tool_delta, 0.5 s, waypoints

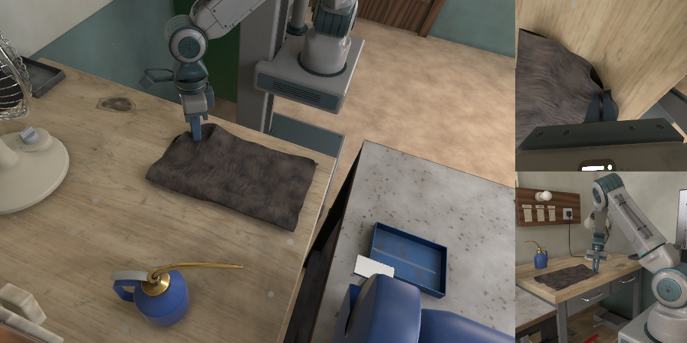R -99 574 542, 4 99 -14, -27 14 95, 6. Camera 590, 6 79 60, 100 -8 0

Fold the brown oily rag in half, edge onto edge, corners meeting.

R499501505500500500497
